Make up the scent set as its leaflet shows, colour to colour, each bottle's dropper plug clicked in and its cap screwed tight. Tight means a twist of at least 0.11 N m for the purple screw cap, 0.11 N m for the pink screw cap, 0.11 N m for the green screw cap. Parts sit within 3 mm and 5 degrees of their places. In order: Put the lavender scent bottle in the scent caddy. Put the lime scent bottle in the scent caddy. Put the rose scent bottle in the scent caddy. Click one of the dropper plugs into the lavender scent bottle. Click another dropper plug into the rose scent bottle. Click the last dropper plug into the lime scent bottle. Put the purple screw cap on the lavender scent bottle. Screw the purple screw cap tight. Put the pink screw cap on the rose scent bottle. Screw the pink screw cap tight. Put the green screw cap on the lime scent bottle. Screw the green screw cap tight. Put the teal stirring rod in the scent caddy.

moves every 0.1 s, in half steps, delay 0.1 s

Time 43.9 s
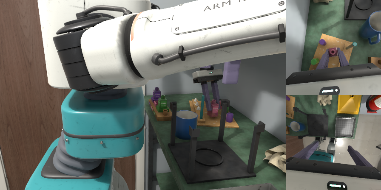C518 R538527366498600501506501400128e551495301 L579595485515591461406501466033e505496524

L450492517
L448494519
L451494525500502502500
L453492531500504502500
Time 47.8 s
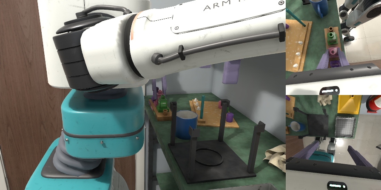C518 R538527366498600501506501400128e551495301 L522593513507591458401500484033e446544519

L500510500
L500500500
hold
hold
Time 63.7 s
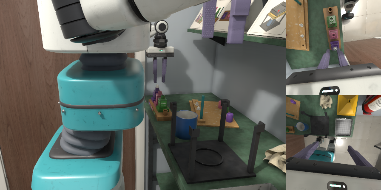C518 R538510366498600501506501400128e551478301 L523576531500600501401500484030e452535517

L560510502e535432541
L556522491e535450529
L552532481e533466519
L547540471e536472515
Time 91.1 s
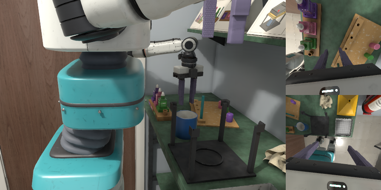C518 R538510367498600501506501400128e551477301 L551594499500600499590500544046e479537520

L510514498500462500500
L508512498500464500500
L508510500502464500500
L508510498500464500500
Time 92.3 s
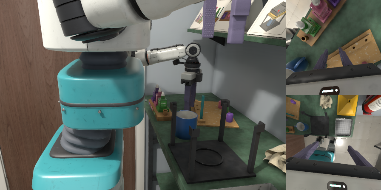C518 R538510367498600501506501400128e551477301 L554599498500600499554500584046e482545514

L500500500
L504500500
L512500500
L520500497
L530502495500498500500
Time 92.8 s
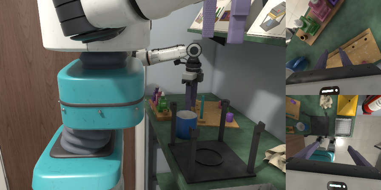C518 R538510367498600501506501400128e551477301 L556599498501600500555500584046e483546513

L542504491
L550504491
L556504489
L556504485500498500500
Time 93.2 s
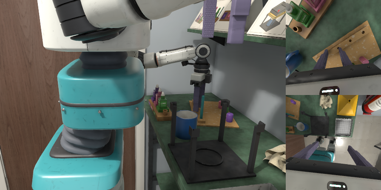C518 R538510366498600501506501400128e551477301 L566600497500600499554500584046e492547510

L552504481
L545502475502498498500
L541502467
L539502459500498498500
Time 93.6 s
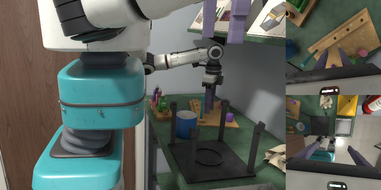C518 R538510367498600501506501400128e551477301 L576600492500600500553500585046e503548504

L541502459
L541504463
L543506465
L545506465
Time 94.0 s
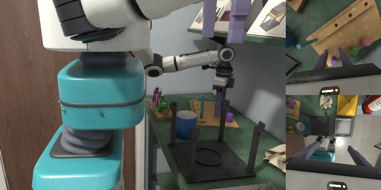C518 R538510367498600501506501400128e551477301 L585601483500600500552500585046e512549497

L539508473
L530508481
L518506490
L510502494500498498500e508494500
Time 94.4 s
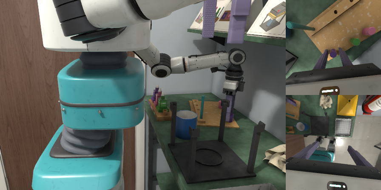C518 R538510367498600501506501400128e551477301 L593603478500600500552500585046e520548491

hold
hold
hold
L500500498500500500490
L500500498500500500473
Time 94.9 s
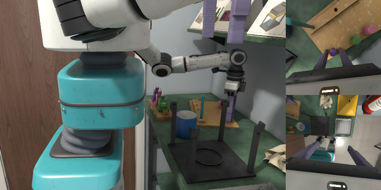C518 R538510367498600501506501400128e551477301 L594603478501600500551500586046e521547491

L500500498
hold
hold
hold
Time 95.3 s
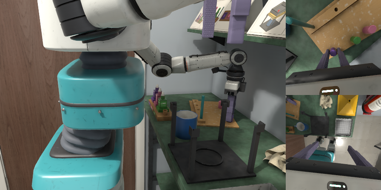C518 R538510366498600501506501400128e551477301 L594603477501600500551500586027e521547491

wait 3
L498494500
L496488500
L492480506
L488478512
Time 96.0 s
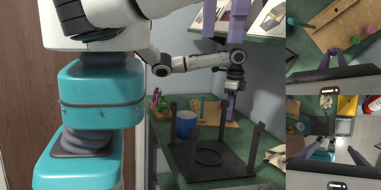C518 R538510366498600501506501400128e551477301 L594602477501600500551500586026e521547491

L477484525
L463492535
L457496541
L455500545
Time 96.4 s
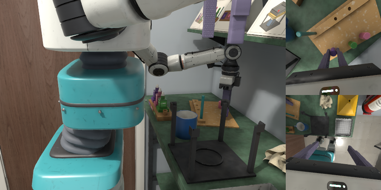C518 R538510366498600501506501400128e551477301 L588598482501600500551499586026e516547496

L453500545
L453500545
L453500545
L453500543
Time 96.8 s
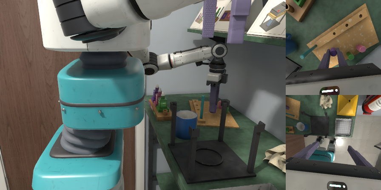C518 R538510367498600501506501400128e551477301 L578598492501600500551499586026e506548503

L453500541500498502500
L451502539e451488533
L451500541500498500500
L451498541500498500500
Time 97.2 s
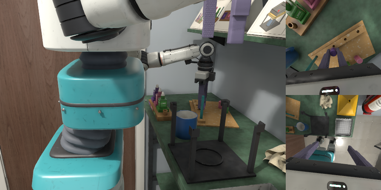C518 R538510366498600501506501400128e551478301 L568598501501600500550500586026e495546510

L451500539500496502500
L451500539
L453490539500496500500
L457480537500496500500
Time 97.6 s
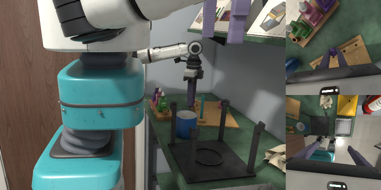C518 R538510366498600501506501400128e551478301 L557598510501600500548500587026e483543516

L461472535500494502500
L467464535500492502500
L469460535500490500500
L469460535500492502500
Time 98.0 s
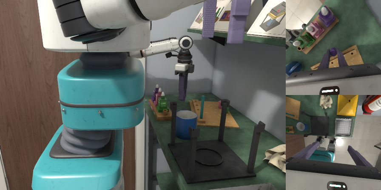C518 R538510367498600501506501400128e551478301 L548592518501600500544500590026e474538519

L467460535500492502500
L465460535500490502500e472480509
L465460533500490500500e468466515
L465458531500492502500e470468515
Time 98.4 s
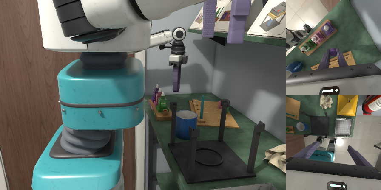C518 R538510367498600501506501400128e551477301 L541583525501600499538500592026e468534521

L461466525500492502500e470478507
L456476517500492502500e462486499
L448488509500494500500e452488493
L442498505502494500500e442490490
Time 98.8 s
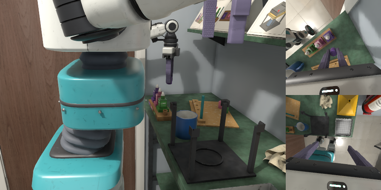C518 R538510367498600501506501400128e551477301 L532575530501600499532500595026e460529523

L448502501500494502500e450488491
L458502497500496502500
L472502497500498502500
L484502498
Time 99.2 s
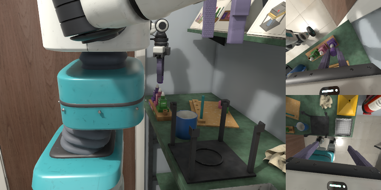C518 R538510366498600501506501400128e551477301 L521575530501600500528500596026e449528520

L492502500
hold
hold
hold
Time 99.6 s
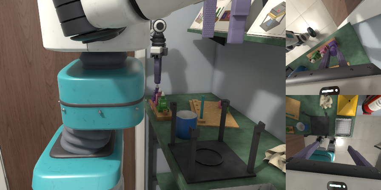C518 R538510367498600501506501400128e551477301 L519575530500600500528500596026e448529519

hold
L500504500
L498508498
L498510498
L498510498
L498510500
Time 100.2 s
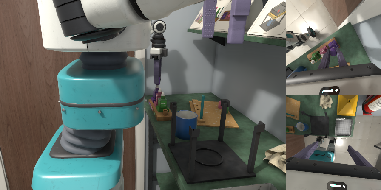C518 R538510367498600501506501400128e551477301 L519577530500600500528500596026e447529518

L500510500
L500510500
L500510500
L500510500
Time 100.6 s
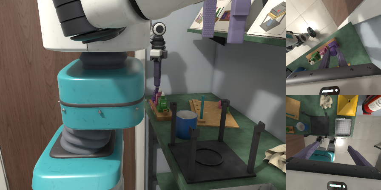C518 R538510367498600501506501400128e551477301 L518579530500600500528500596026e447530518

L500510500
L500510500
L500500500
hold
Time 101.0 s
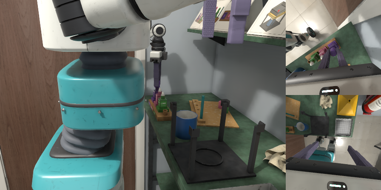C518 R538510366498600501506501400128e551477301 L518580530501600500528500596026e446530517

hold
hold
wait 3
L502498500
hold
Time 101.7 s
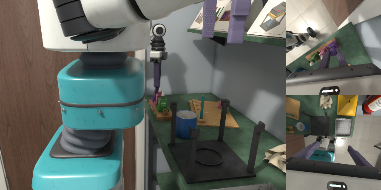C518 R538510366498600501506501400128e551477301 L518580530500600500528500596026e447530517

L502500500
hold
L502502502
L500504500
L500506500
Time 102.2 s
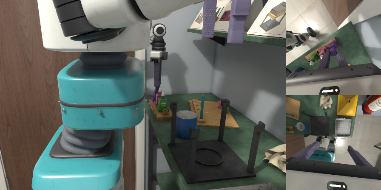C518 R538510366498600501506501400128e551477301 L519580530500600500528500596026e447530518

L500510500
L500500500
hold
hold
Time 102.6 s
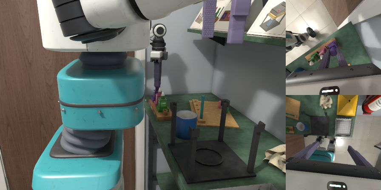C518 R538510366498600501506501400128e551477301 L519580530500600500528500596026e447530518

hold
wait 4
L498498500
hold
L500500500
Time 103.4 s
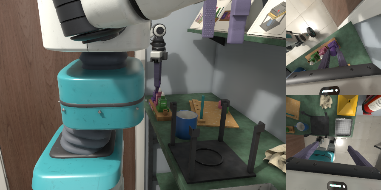C518 R538510367498600501506501400128e551477301 L519580530500600500528500596026e447530517

L500504500
L500504500
L500504500
L500506500
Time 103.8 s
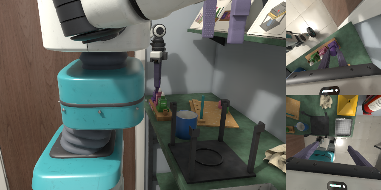C518 R538510367498600501506501400128e551477301 L519581530500600500528500596026e447531517

L500508500
L500500500
hold
hold
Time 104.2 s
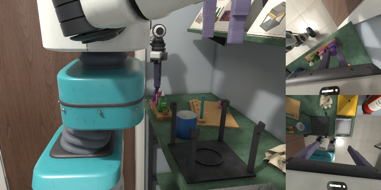C518 R538510366498600501506501400128e551477301 L519581530501600500528500596026e447531517

hold
hold
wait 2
L500502500500506500500
L500502500500514500500
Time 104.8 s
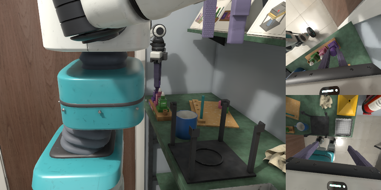C518 R538510366498600501506501400128e551477301 L519581530501600500529500596026e447531517

L500504500500526500500
L500504500500538500500
L500504500500550500500
L500502500500558500500
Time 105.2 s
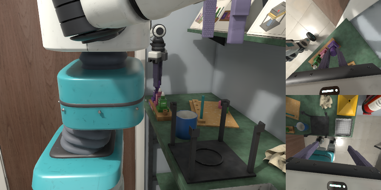C518 R538510366498600501506501400128e551477301 L519581530500600500546500589026e446530518

L500504500498564500500
L500500500500564500500
L498500500500564500500
L500502500500564500500
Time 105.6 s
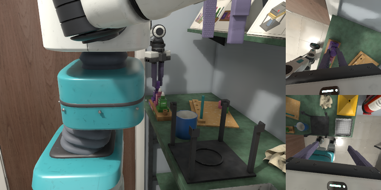C518 R538510367498600501506501400128e551477301 L518581530500600500584500554026e446527519

L500504500500564500500
L500504500500564500500
L500502500500564500500
L500502500500564500500
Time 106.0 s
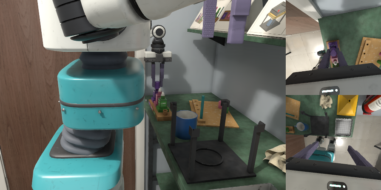C518 R538510367498600501506501400128e551477301 L518582531500600500600500508026e445525519

L500504500500564500500
L500504500500564500500
L500504500502564500500
L500502500502564500500
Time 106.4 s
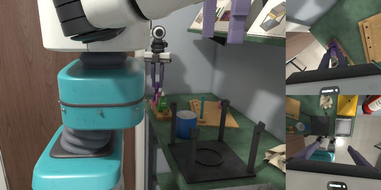C518 R538510367498600501506501400128e551477301 L519583531500600499594500466026e444523520

L500502500500564500500
L500504500500564500500
L500504500500564500500
L500504500500564500500
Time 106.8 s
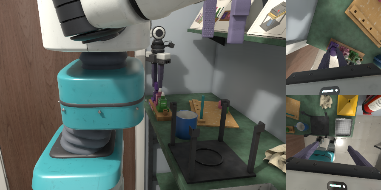C518 R538510366498600501506501400128e551477301 L519583531500600500562500422026e444521521

L500504500500564500500
L500504500502564500500
L500504500500558500500
L500504500500552500500
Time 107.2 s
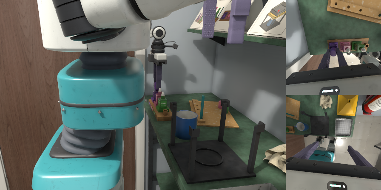C518 R538510366498600501506501400128e551477301 L519583531500600500519500402026e444519521

L500502500500542500500
L500502500500530500500
L500502500500518500500
hold
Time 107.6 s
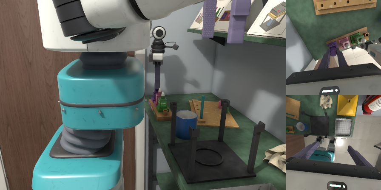C518 R538510366498600501506501400128e551477301 L519583531500600500492500400026e444518522

hold
L500504500500502500500
L500504500500510500500
L500504500500520500500
